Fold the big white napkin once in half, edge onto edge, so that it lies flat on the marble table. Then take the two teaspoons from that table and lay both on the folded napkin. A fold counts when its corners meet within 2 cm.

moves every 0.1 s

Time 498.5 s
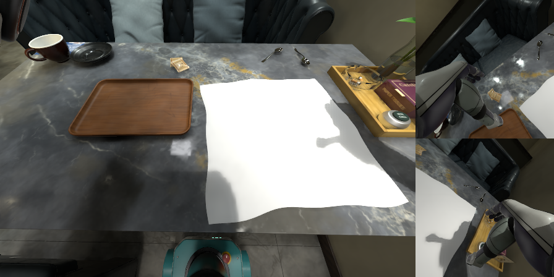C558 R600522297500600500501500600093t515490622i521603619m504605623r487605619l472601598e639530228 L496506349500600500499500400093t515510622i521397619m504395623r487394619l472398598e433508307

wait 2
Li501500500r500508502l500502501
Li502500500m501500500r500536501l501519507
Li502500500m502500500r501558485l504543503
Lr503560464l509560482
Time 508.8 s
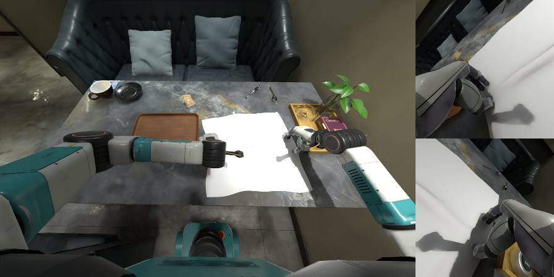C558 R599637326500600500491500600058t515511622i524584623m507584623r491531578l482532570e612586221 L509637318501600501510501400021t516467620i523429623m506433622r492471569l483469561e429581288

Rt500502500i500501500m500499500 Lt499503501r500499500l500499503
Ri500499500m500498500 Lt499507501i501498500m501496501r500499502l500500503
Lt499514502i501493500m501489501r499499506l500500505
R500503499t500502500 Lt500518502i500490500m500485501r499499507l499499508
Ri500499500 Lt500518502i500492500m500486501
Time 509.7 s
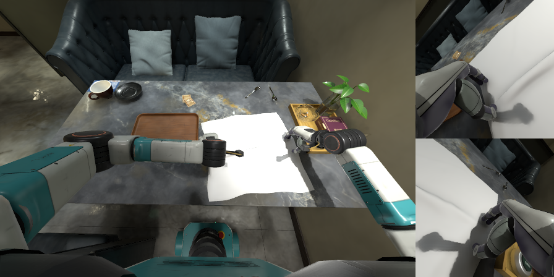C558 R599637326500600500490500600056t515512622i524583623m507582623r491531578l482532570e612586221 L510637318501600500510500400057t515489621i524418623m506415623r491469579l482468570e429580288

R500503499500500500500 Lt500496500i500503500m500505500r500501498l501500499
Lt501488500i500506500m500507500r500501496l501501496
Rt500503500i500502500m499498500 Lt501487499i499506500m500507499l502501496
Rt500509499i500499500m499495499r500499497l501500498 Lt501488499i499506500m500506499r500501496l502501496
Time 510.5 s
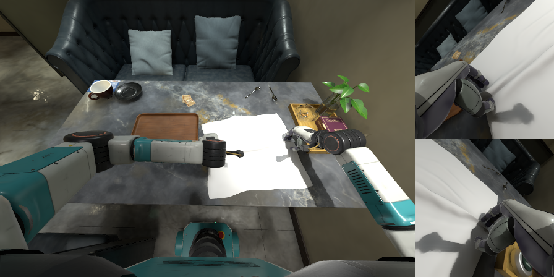C558 R599637326500600501490499600035t516526620i524580623m506574622r492530573l483531565e612586221 L510637318501600500510500400034t516475621i523427623m506424622r492470572l484469563e429580288

Rt500503499m500497499r500499496l501499496 Lt499508501i501495500m500497501r500499503l499499505
Rt500503500i500494500m500496500r500499496l501499496 Lt499509501i500495500r500499503
Rt499488502i500500499m500506501r499502506l499501506 Lt499509501m500496501r500499503
Ri500502499 Lt500509502l499500502
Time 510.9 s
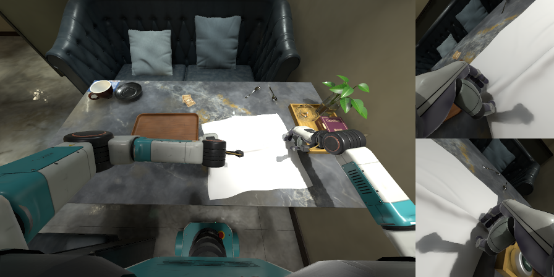C558 R599637327500600501490499600036t516525621i524577623m506574622r491530574l483531565e612586221 L510637318501600500510500400044t515481621i524421623m506422623r492469577l483468567e429580288

Rm500507501r500502505 Lt500508501l499499502
Rt499491501m500505501r500501502l499501504 Lt500507501m500497500l500499503
Rt500492501 Lt500506501
R500500500500500500500l500501502 L500500500
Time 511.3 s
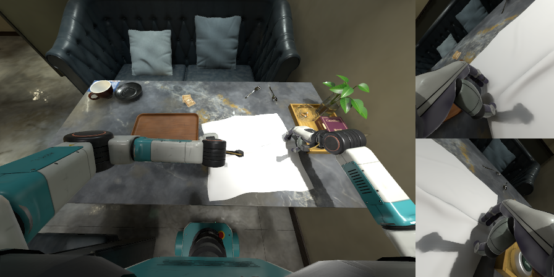C558 R599637326500600500490500600048t515516622i524579622m506579623r491532578l482532570e612586221 L510637318501600500510500400049t515484622i524421623m506419623r492469578l482468570e429580288

Rt500495501 Lt500505501
Lm500501500
Lm500502500
Rm500499500 Lt500501500
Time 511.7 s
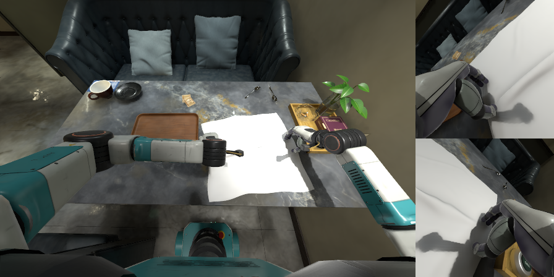C558 R599636327500600500491500600052t515513622i524579622m506580623r491532579l482532570e612586221 L510637318500600500510500400051t515487622i524421623m506420623r492469578l482468570e429580288

Rt500500501 Lt501496500i500501500
R500501500t500501500 Lt501490499i500504500m500504500r500501497l500501498
R500501501 Lt500497500i500499500m500501500r499500500l500500501
Rt500502500 Li500499500m500499500
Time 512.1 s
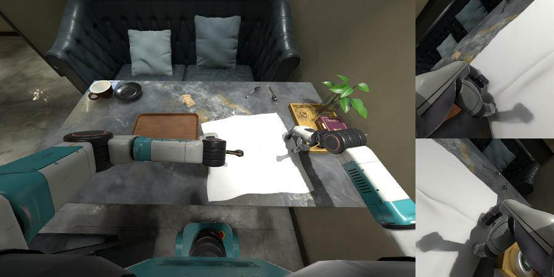C558 R599636327500600500490500600051t515513622i524579622m506579623r491532579l482532570e612586221 L509637318500600500510500400045t515482622i524422623m506423623r491469578l482468569e429580288

Lt500503500i500501500m500501500r500499501
R500502499t500503500 L500502499t500499500i500502500
R500504497t500504500 L500504497t500497500i500503500m500503500r500500499l501500500
R500505497 L500504497t500491499i500505500m500506499r500501496l501501497
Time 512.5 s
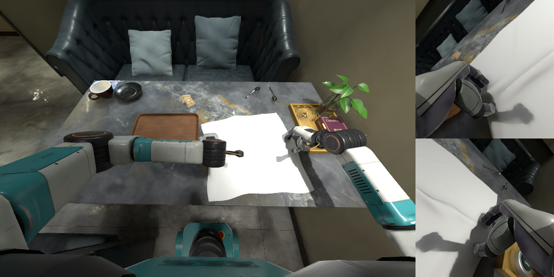C558 R599637326500600500490500600050t515515622i524579622m506579623r491532579l482532570e612586221 L510637318501600500510500400041t515481622i524424623m506424623r491469578l482468570e429581288

Rt500504500 Lt501487497i499507499m500508498l502501496
Lt501487497i499507499m500508498r500501496l502501496
Li500506499r500501496l502501496
L500503499t500499501i500503500m500502501r500501496l501501496
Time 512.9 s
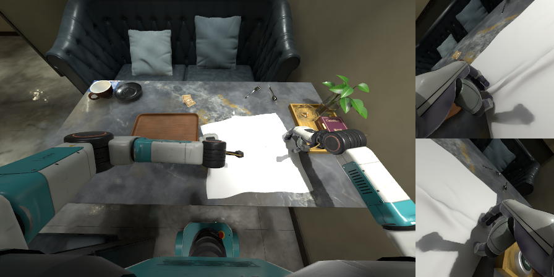C558 R599637326500600500490500600049t515515622i524579622m506579623r491532579l482532570e612586221 L510637318501600501510501400021t516468619i523431622m506433621r492470574l484470564e429581288

Rt501503499 Lt499503502r500501496l501501496
Lt499504502i500501500r500501496l500500498
L500503499r500501496l500499499
Lr500500497l500499501
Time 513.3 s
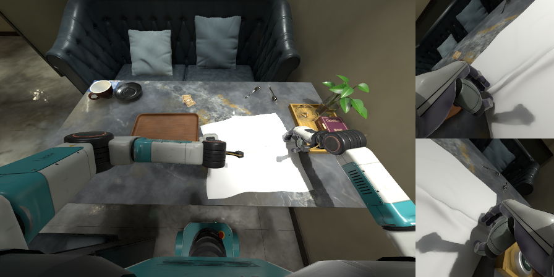C558 R599637326500600501490499600047t515517621i524579622m506579623r491532579l482532570e612586221 L510637318501600501510501400021t516469620i523432622m506433622r492471570l483470561e429581288

Lt500504502r500499500l500499503
Rt500501501 Lt499505502r500499502l500499504
Lr500499503l500499505
Rt500500501
Rm500499500 Lr500500502l500500503
Ll500500503
Lm500499501
Lt500506502r500500501l500499502
hold
Rt501499501
hold
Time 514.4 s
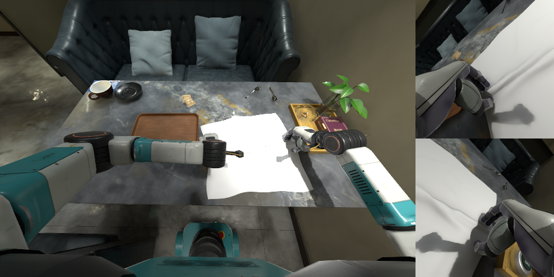C558 R599637326500600501490499600046t515518622i524579622m506579623r491532579l482532570e612586221 L510637318501600501510501400022t515470621i523433622m506433622r492470576l482468568e429581288

hold
hold
Rt500498500 Ll500500501
Rm500500499
hold
hold
Rt500498501m500500501
hold
hold
Rt501497501m500501500
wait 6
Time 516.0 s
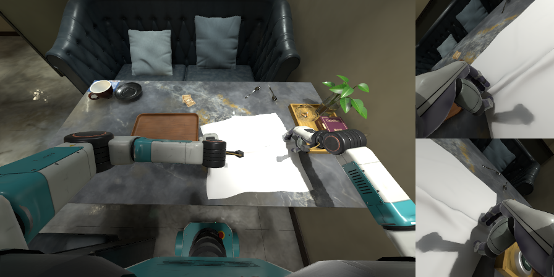C558 R599637326500600500490500600047t515517622i524579622m506579623r491532579l482532570e612586221 L510637318501600501510501400022t515470621i523433622m506433622r492470576l482468569e429581288

hold
Rt500496501
hold
R500505499
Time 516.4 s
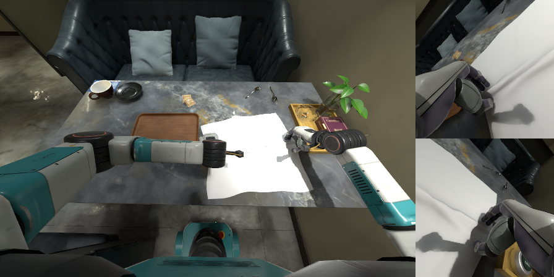C558 R599637326500600500490500600048t515517622i524579622m506579623r491532579l482532570e612586221 L510637318501600501510501400022t516470621i523433622m506433622r492470576l482468569e429581288

hold
hold
hold
hold
Lt500504501
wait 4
Rt500497500
Lt500504501i501499500r499499500
Lt500505502i501497501m500497501r499499501l500499502
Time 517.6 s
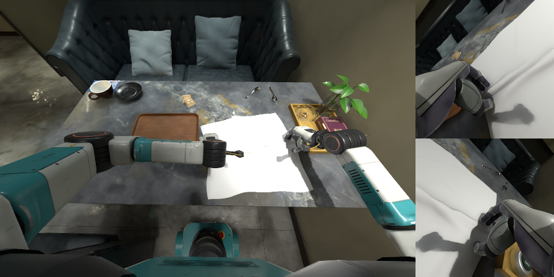C558 R599637326500600500491500600048t515516621i524579622m506579623r491532579l482532570e612586221 L510637318500600501510501400023t515471621i524432622m506433622r491469576l482468569e429581288

Lt500506502i500496501m500495501r500499502
Lr500500501
Lt500507502i500499500m500495501
Rt500498501 Lt500508502m500496501
Lt500509502m500496501
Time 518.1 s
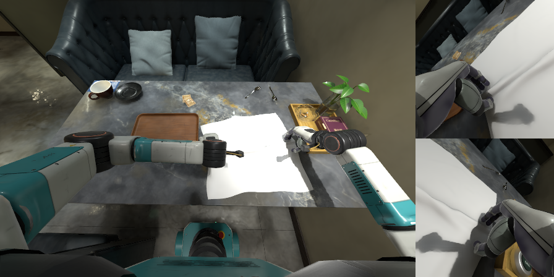C558 R599637326500600501491499600048t515516621i524579622m506579623r491532579l482532570e612586221 L510637318501600501510501400027t515471621i524429623m506430623r491469578l481468570e429581288

Rt500499500 Lt500510502
Lt500510502m500496501
Rm500500501 Lt500510501m500497500
L499505498
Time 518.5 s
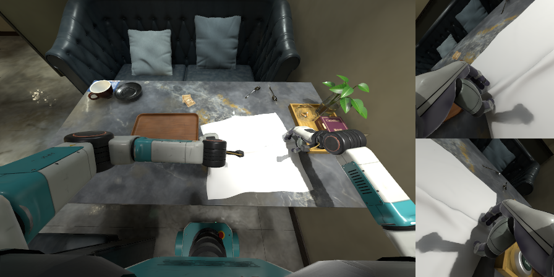C558 R599637326500600501491499600048t515517621i524579622m506580623r491532579l482532570e612586221 L510637318501600501510500400032t515475622i524429623m506427623r491469578l481468570e429581288

Rt500500501 Lt501509501
R500505499 L499505499
R500505499 Lt501501501i500503500m501500500
Rt500501500 Lt501493499i499506499m500504499r500501497l501501498
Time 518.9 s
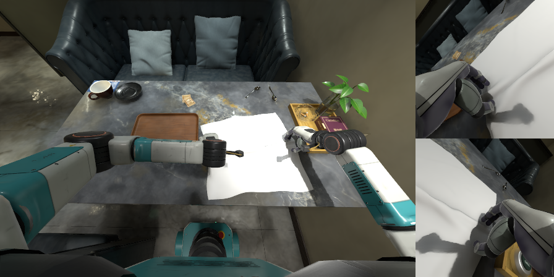C558 R599637327500600501490499600048t515516621i524579622m506579623r491532579l482532570e612586221 L510637318501600500510500400034t515477621i524429623m506427623r491469578l481468570e429581288

L499504499t501488498i499508499m500506499r500501496l502501496
R500505499 Lt501487498i499506499m499506499r500501496
R500505498 L500504500t501493499r500501496l502500496
Lt500499500i500501500m500502500r500501496l502500496
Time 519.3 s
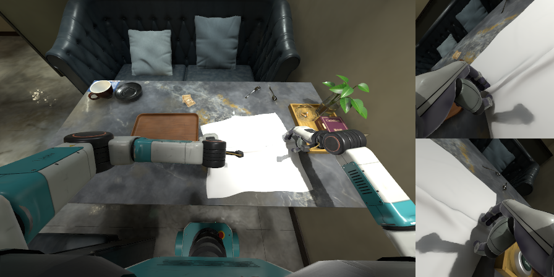C558 R599637326500600501490499600047t515517621i524579622m506579623r491532579l482532570e612586221 L510637318501600501510501400015t516465619i523437622m506433621r491470574l483469566e429581288

Lt500503501r500501496l501501496
R500505499 Lt499504502m500500501r500501496l500500497
Lm500499501r500500496l500500499
Lt499504502r500499498l500500502
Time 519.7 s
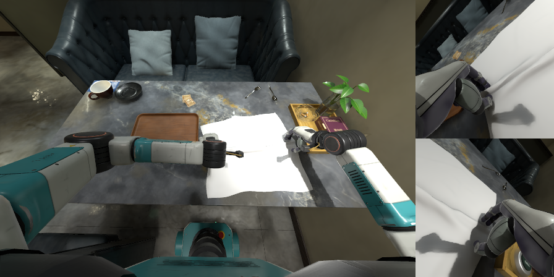C558 R599637326500600501490499600047t515517621i524579622m506579623r491532579l482532570e612586221 L510637318501600501510501400015t516466620i523437622m506434622r492471570l483469561e429581288

Lt500505502i501499501r500499501l500500504
Lr500499502
Rm500500499 Lr500500502l500499504
Li500501500m500500501r500500502l500499504
hold
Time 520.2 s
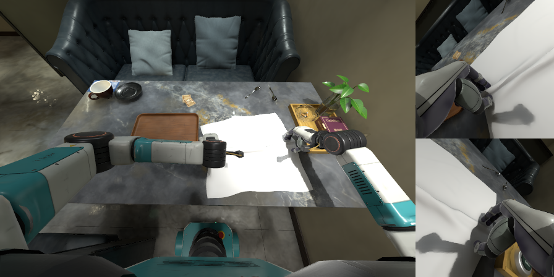C558 R599637326500600501490499600047t515517621i524579622m506579622r491532579l482532570e612586221 L510637318501600501510501400015t516466620i524437623m506434622r492470574l482469566e429581288

Rt500500501 Lr500500501
Lm500500501r500500501l500500502
hold
Rm500500501 Lt499504501
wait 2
Lt500503501l500499501
hold
Rt500499501
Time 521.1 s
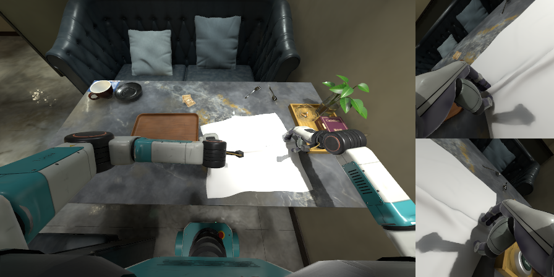C558 R599637326500600501490499600047t515517622i524579622m506579623r491532579l482532570e612586221 L510637318500600501510501400016t515467620i523438623m506434622r492470576l482468568e429581288

hold
hold
Rm500501500
R499505499 L499504499
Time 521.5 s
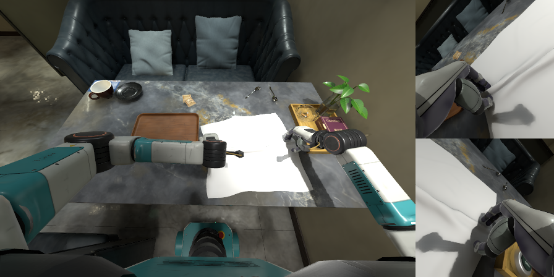C558 R599637326500600500491500600047t515517622i524579622m506579623r491532579l482532570e612586221 L510637318501600501510501400016t515468620i523438623m506435622r492470576l482468568e429581288

R500505499 L500504499
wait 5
Rt500498500
hold
Lr500499500l501500501
Li500499500r500499501
Lt500504501i500496500m500497500l500500502
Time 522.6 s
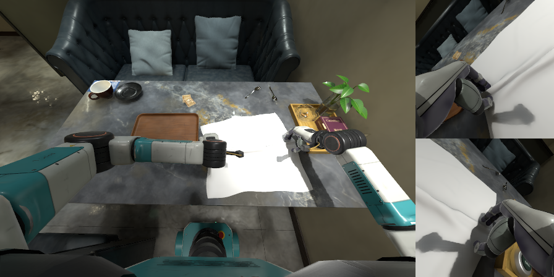C558 R599637326500600501491499600048t515517621i524579622m506579623r491532579l482532570e612586221 L510637318500600501510501400016t515468620i523438623m506435622r492469576l482468569e429581288

Lt500506501i500494500m500496500r499500501
Li500494500r499500501
Lt500507502m501496501
Lt500508502l501499501
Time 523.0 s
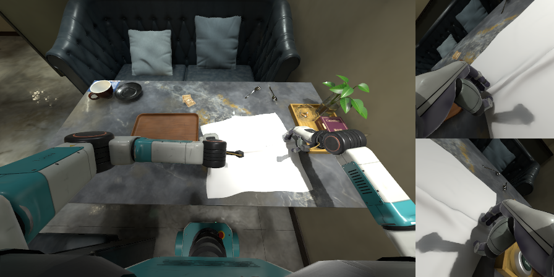C558 R599637326500600501491499600048t515517621i524579622m506579623r491532579l482532570e612586221 L510637318500600501510501400022t515469620i523432623m506432622r491469578l481468570e429581288

Lt500509503i500498500m501497502
Rm500501500 Lt500509503i500499500
Lt500509502i501500500m500497501
Lt501509502i500501500
hold
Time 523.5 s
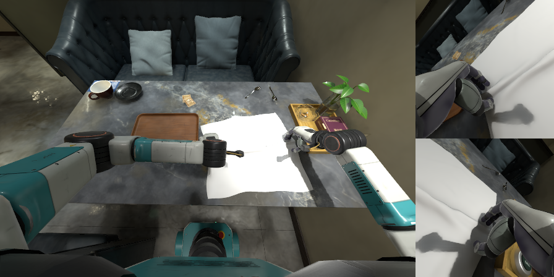C558 R599637326500600501491499600048t515517621i524579622m506579623r491532579l482532570e612586221 L510637318501600501510501400027t515473621i524431623m507431623r491469578l482468571e429581288

Lt501508502
Lt501508502
Rt500499501 L499505498
L499505498m499500501
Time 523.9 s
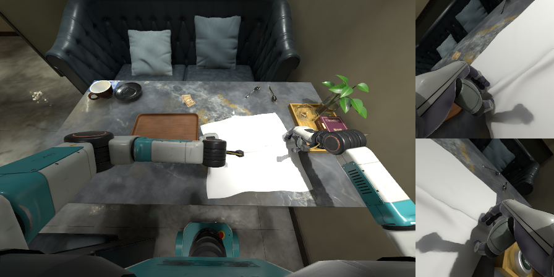C558 R599637327500600501491499600047t516518621i524579622m506580623r491532579l482532570e612586221 L510637318501600501510501400028t515474622i524431623m507429623r491469578l482468571e429581288

Rt499498501
R500505499
Lt501507502
Rm500499501 Lm500500499
hold
Lt500506502
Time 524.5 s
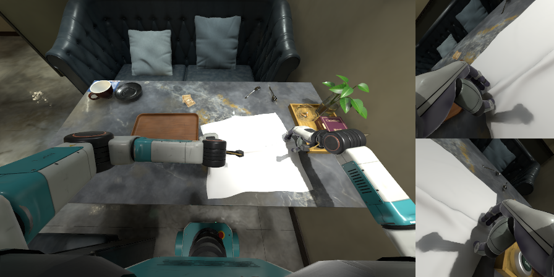C558 R599637327500600501490499600048t515516622i524579622m506579623r491532579l482532570e612586222 L510637318501600500510500400029t515475622i524431623m506430623r491469578l482468571e429581288

Lm500501500
hold
L499506499t500506501
hold
Rt500499500
Rm500500499 Lt500505501
hold
